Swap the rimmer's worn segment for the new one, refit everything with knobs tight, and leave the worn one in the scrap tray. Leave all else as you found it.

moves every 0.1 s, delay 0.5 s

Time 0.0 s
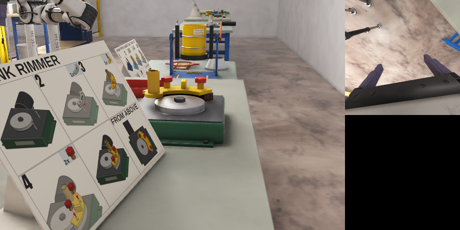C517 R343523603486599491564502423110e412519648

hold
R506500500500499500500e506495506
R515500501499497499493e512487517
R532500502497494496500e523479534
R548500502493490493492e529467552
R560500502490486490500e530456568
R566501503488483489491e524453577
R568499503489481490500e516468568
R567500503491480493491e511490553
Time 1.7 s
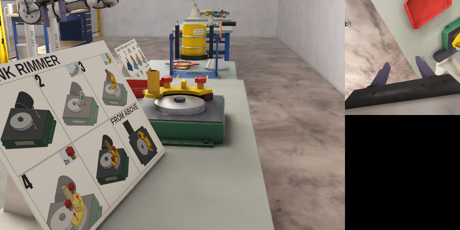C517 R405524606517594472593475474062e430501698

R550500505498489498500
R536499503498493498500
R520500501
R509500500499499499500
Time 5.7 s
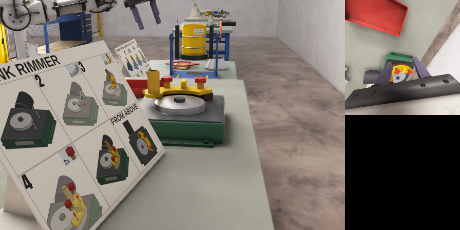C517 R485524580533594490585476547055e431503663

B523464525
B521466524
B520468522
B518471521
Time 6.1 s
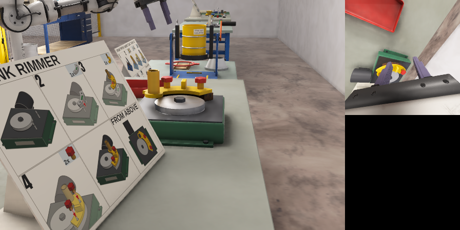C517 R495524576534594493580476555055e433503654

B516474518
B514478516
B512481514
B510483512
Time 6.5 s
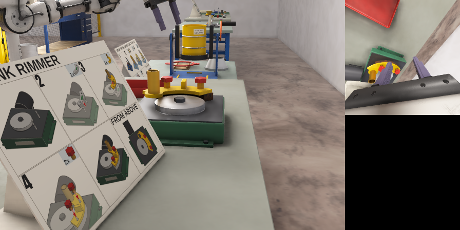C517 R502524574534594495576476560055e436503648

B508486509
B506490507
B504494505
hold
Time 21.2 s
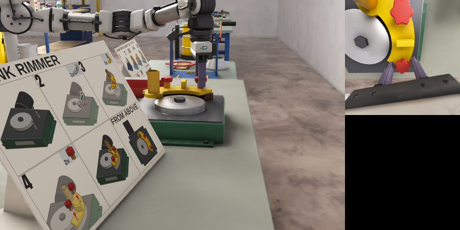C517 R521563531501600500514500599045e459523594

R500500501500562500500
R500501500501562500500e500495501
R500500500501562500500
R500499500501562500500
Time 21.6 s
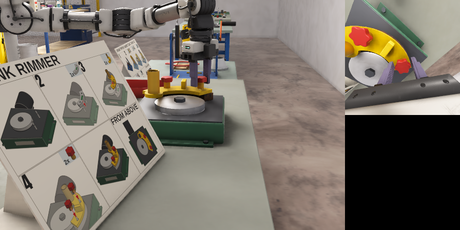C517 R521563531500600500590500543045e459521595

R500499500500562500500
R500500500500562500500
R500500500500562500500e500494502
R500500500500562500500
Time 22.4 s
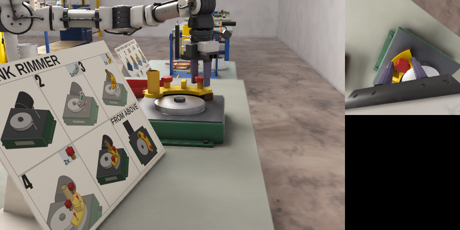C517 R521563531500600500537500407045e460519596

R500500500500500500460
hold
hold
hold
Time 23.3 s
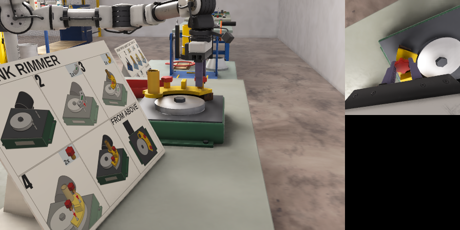C517 R521563531500600500472500404032e459518596

R500500500499438500500e500501501
R500500500499438500500
R500500500499438500500
R500500500500438500500e499503500
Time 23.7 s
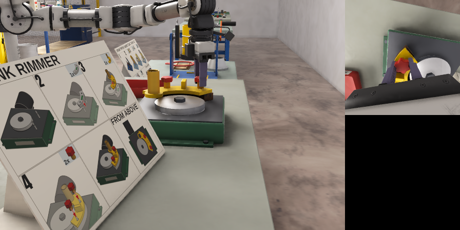C517 R521563531500600500546500411032e460519595

R500500500500438500500
R500500501499438500500e500502501
R500500501499438500500
R499500500499438500500
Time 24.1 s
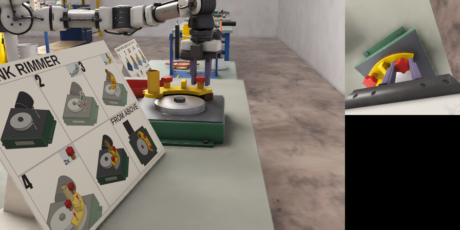C517 R521563531500600500597500478032e460520595

R499500500499438500500e500505500
R499500500499438500500
R499500500499438500500e499503502
R499500500499438499500
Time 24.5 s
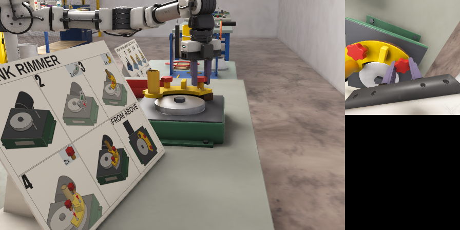C517 R521563531500600500580500560032e460521595

R499500500499438499500
R499500499499438499500e499506501
R499500499499438499500
R499500499499438499500
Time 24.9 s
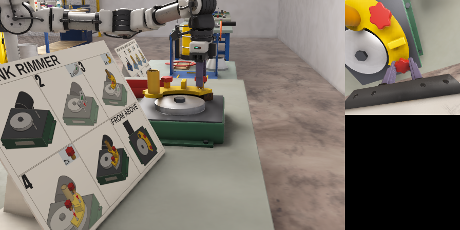C517 R522563531500600500505500600032e460523594

R499500499499438499500e499507500
R499500499499438499500
R500500499499442499514
R500500499499462499500
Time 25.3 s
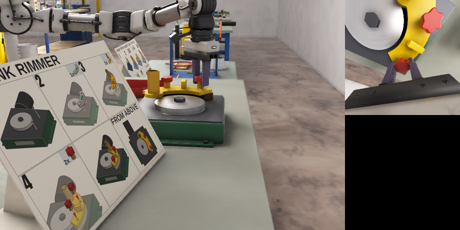C517 R521563531500600501427499568032e459525593

hold
hold
R500500500500500499500
hold
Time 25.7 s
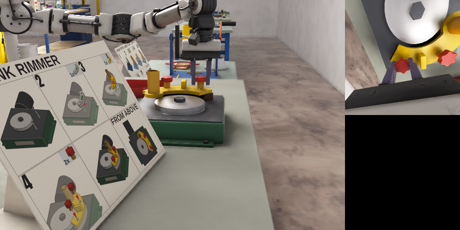C517 R521563531499600500401499489032e459528592

R500500500500504500500e501496501
R500500500500524500500e501493503
R500499500500546500500
R500500500500559500500
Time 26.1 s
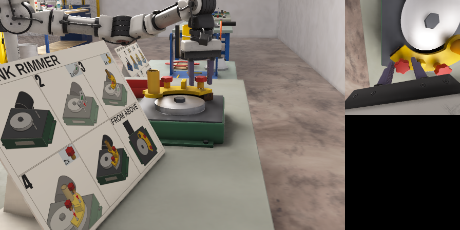C517 R521563531500600500403500476046e459529592

R500500500501562500500e500493503
R500500500501562500500
R500499500500562500500
R500500500500562500500e501494502
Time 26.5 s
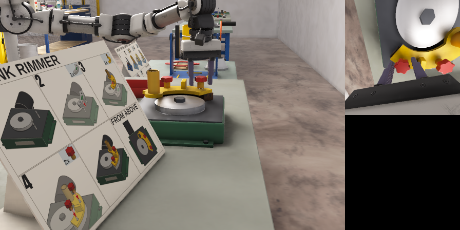C517 R521563531500600500400500507046e459527593

R500500500501562500500
R500500500501562500500
R500500500500562500500e501495501
R500500500500562500500
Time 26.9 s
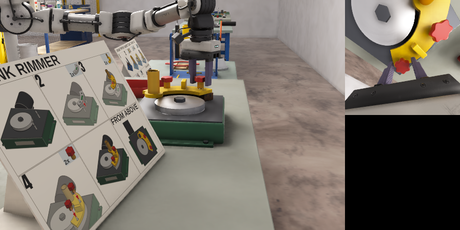C517 R521563531500600500441500581046e459525594

R500500501501562500500
R500500500501562500500e499495502
R500500500501562500500
R500500500500562500500
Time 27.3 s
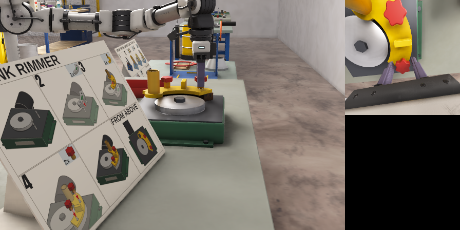C517 R521563531500600500535500594046e459523594

R500501500500562500500e500496502
R501500500500562500500
R500499500501562500500
R500500500501562500500e500497500
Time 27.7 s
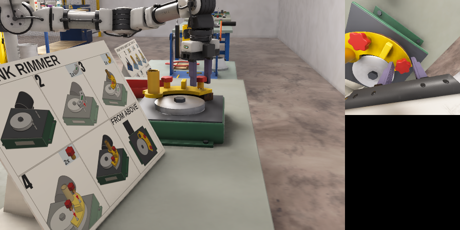C517 R521563531500600500590500544046e460521595

R500500500500562500500
R500500500500562500500
R500499500500562500500e500496501
R500500500501562500500
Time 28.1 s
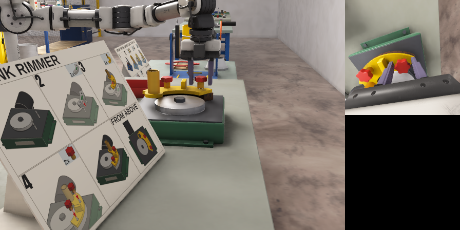C517 R521563531500600500586500449046e460520595

R500500500500558500460
R500501499500538500460
R500500500500515500460
R500500500500502500460
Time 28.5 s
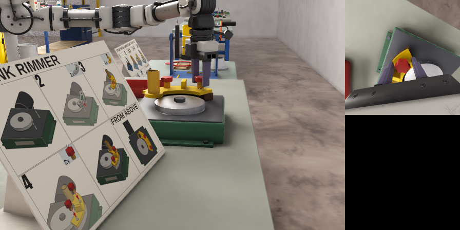C517 R521563531500600500516500401046e460519595

R500500500500500500490
R500500500500500500490e499497502
R500500500500500500490e500496501
hold
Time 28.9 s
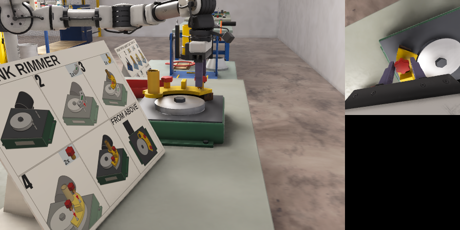C517 R521563531500600500472500404032e460518595

hold
hold
hold
hold
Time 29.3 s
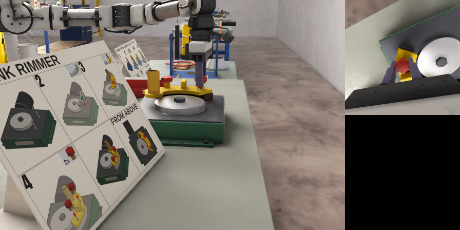C517 R521563531500600500472500404032e460518595

R500500500500475500500
R500500500499451500500
R500500500499439500500e500501501
R500500500499439500500
R500500500499438499500
R500500500499438499500
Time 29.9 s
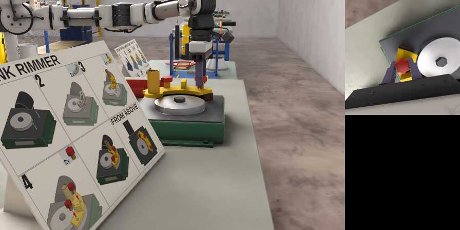C517 R521563531500600500494500400032e460518595

R500500500499438499500e501502500
R500500500499438499500
R500500500499438499500
R500500500499438499500e501503500
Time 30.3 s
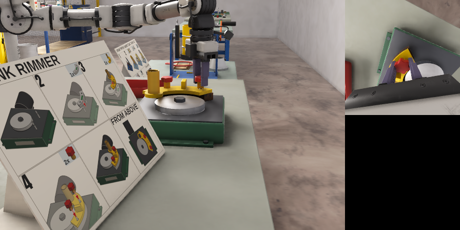C517 R521563531500600500564500423032e460519595

R500500500499438499500
R500500500500438499500
R500500500500438499500e500503500
R500500500499438499500
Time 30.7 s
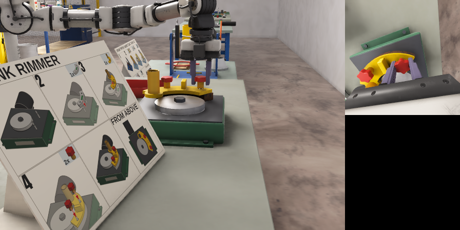C517 R521563531500600500600500499032e460520595

R500500500499437500500
R500500500500437500500e500504498
R500500500499438500500
R500500500499438499500
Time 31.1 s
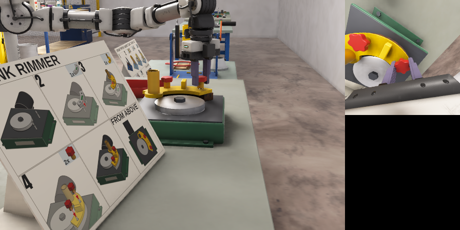C517 R521563531500600500565500576032e460522595

R500499500499438499500e501504499
R500499499499438499500
R500499499499438499500
R500499500499438499500e500506499
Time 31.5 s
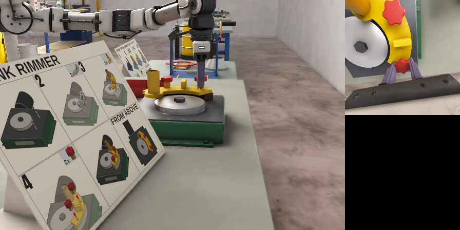C517 R521563531500600500483500599032e459523594

R500499500499438499500
R500499500499442499514e500504500
R500500500499462499500
hold
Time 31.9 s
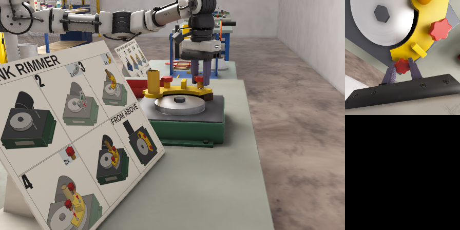C517 R521563531500600500414500550032e459526593

R500500500500497499500
hold
hold
R500500500500505500500
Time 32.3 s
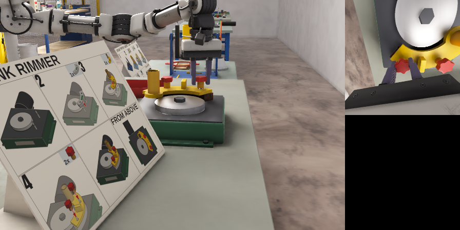C517 R521563531500600500402500478032e459527592

R500500500500525500500
R500500500500547500500
R500500500500559500500e501492503
R500500500501561500500
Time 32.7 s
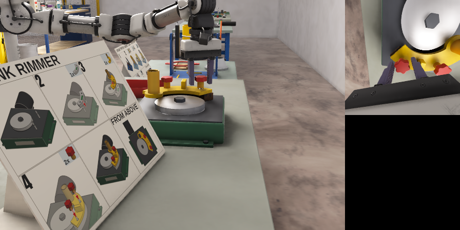C517 R521563531500600500403500476046e459528592

R500499500501562500500
R500500499500562500500e500494503
R500500500500562500500
R500500501501562500500
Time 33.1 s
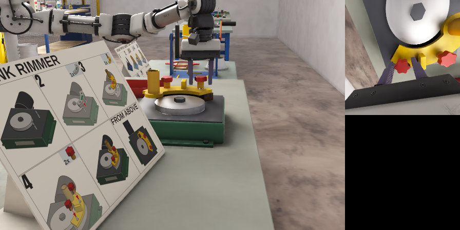C517 R521563531500600500408500539046e459526593

R500500500501562500500e500495501
R500500500501562500500
R500500500500562500500
R500500500500562500500e501495501
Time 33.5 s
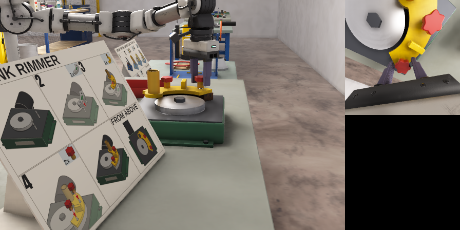C517 R521563531501600500471500596046e459524594

R500500500501562500500
R500500501501562500500
R500500500501562500500e500494501
R500500500500561500500
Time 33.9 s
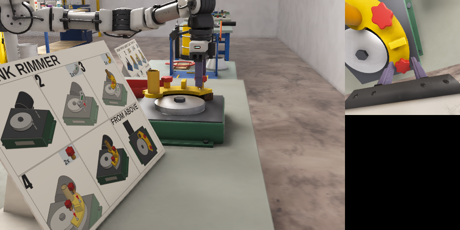C517 R521563531501600500545500589046e459522595

R500499500500562500500
R500500500501562500500
R500500500501562500500e500496500
R500500500501562500500
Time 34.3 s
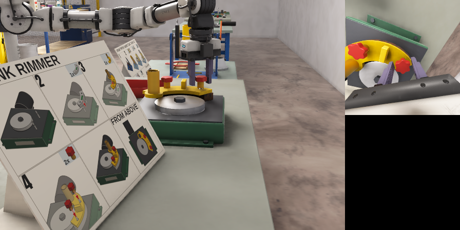C517 R521563531500600500597500523046e460520595

R500500500500562500500e500494502
R500500500500562500500
R501500500500562500500
R500500500500558500460
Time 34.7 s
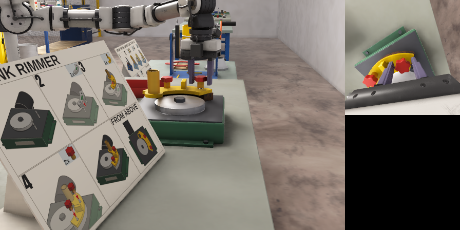C517 R521563531500600500573500432046e460519595

R500500500500538500460e500497501
R500500500500515500460
hold
R499501500500500500467
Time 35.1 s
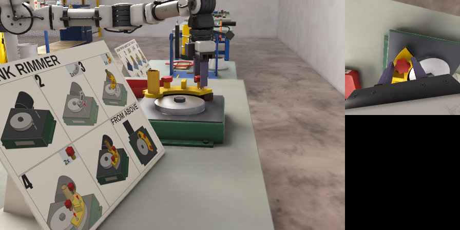C517 R521563531500600500506500400046e460518596

hold
hold
hold
R500501500500476500500
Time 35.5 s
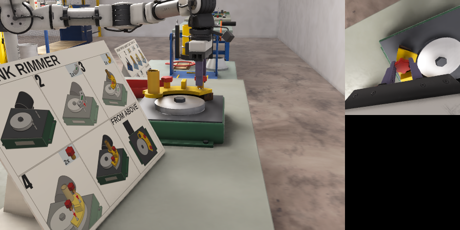C517 R521563531500600500472500404032e460517596

R500501500500453500500
R500500500500440500500e500502499
R499500500500440500500
R499500500499440500500e501501500
R500500500499440500500
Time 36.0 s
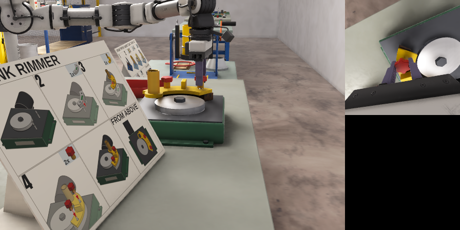C517 R521563531500600500482500402031e460517596

R500500500499440500500
R500500500499440500500e500504500
R500500500499440500500
R500500500499440499500e500500502
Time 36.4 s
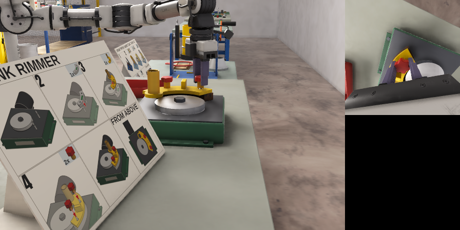C517 R521562531500600500561500421031e460518595

R500500500499440499500
R500500500499440499500
R500500500499440499500
R500500500499440499500e500504501
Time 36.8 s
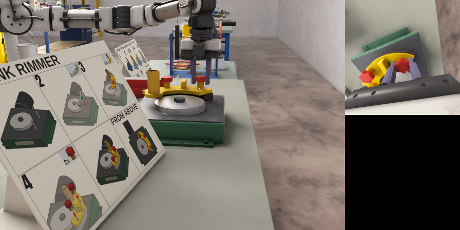C517 R521562531500600500600500493031e460520595

R500500500499440499500
R500500500499440499500
R500500500499440499500e500504501
R500500500499440499500
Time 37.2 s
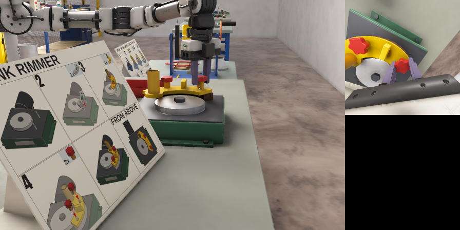C517 R521562531500600500571500570031e460521594

R500500500500440499500
R500500500500440499500e500505499
R500500500500440499500
R500500500500440499500e499504501
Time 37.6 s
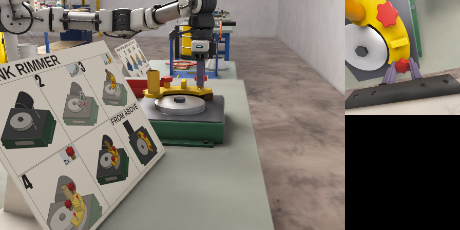C517 R521562531499600500495500600031e460523594

R500500500500440499500
R500499500500444499500
R500498500500463499500
R500497500
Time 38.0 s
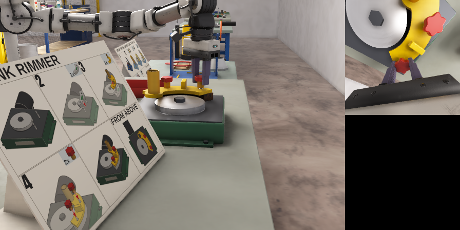C517 R521562531499600500422499563031e459525593

R500498500500497500500
hold
hold
R500499500
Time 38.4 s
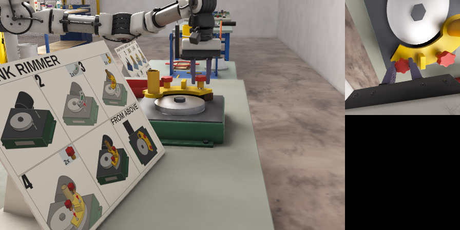C517 R521562531500600500400500495031e459527592

R500497500
R500495500
R500495500
R500494500
R500494500e499494503
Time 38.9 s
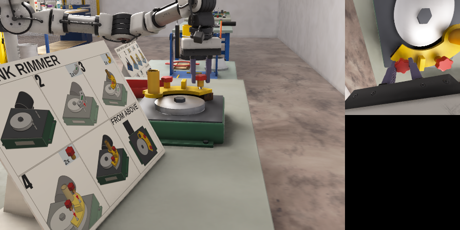C517 R521561531500600500400500492031e459527592

R500494500
hold
hold
hold
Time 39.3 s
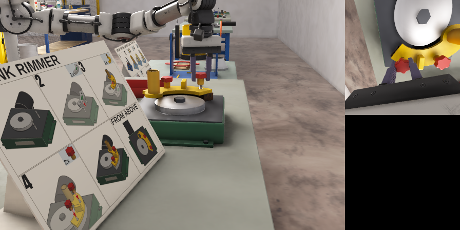C517 R521560531500600500400500492031e459526592

R500493501500503499500
R501487504500507499500e499488507
R502490512499516496500e499487519
R504499520499524494500e496496529
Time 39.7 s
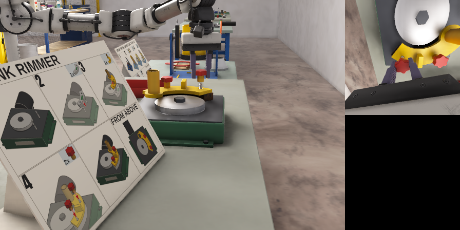C517 R521558531500600500400500492031e460524592

R505507524500531490500e493505537
R505511524501536488500
R505513523503539487500
R505514522505541489500
R504515522508542491500e489507528
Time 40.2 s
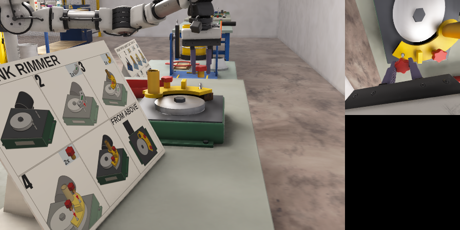C517 R522555534504600499400504508031e459521599

R503516522510544494500e490502524
R502517522511545497500e492499519
R502517521512545499500e493499515
R501517521512544502500e496499509
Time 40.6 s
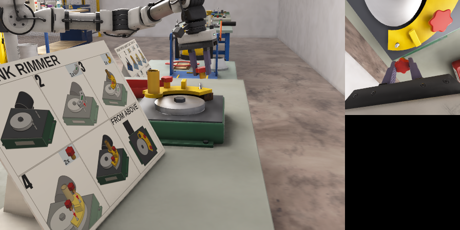C517 R524559544519598495419519556032e455525614

R500518521511542506500e498498504
R500518521510541509500e501499498
R499519521508539511500e502498496
R499521520506537511500
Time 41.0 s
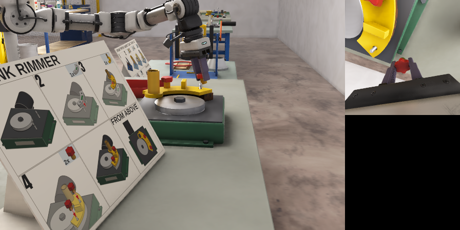C517 R525566553524597495469513594032e452526622

R499522520504534510500
R500521514502525506500
R500519508501515503500
R500511503
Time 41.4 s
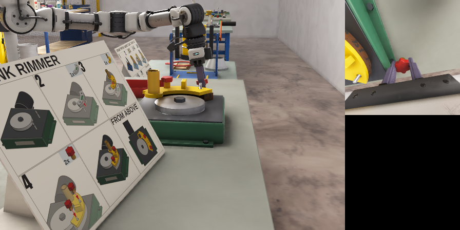C517 R526573561513599498527499596032e452525622

R500504501500502500500
R500500500
hold
R500501500
